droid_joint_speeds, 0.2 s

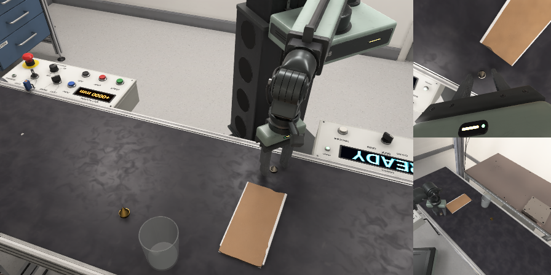R joints 49 14 0 -90 -49, 398 -405 819, 0 0 -100, 0 -100 0, 50. Torso joints 575. Camera 883 -828 1545, -64 30 -71, 43 90 -1

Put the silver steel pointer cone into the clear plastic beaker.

[0.00, 0.000, 0.00, 0.00, 0.00, 0.54, 0.001]
